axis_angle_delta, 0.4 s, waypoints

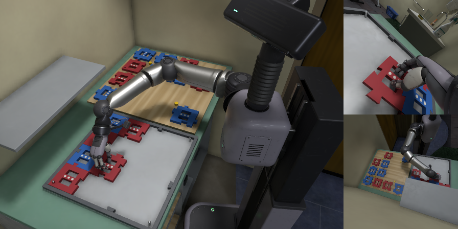R 520 18 850, -17 8 -98, 30 96 2, 20, tips 11 21 105, 20 54 105, 5 53 106, -9 35 49. Base. Camera 236 582 1655, 6 -72 -69, -100 -9 0

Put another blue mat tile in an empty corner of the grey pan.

position: 4.5 -7.2 2.3; rotation: -0.05 -0.07 -1.00 26.9; gripper: 2.0; thumb: 0.0 -0.1 0.0; index: -0.2 0.0 0.0; middle: -0.2 -0.1 0.0; ring: 0.0 0.0 0.0
base: 0.0 0.0 0.0
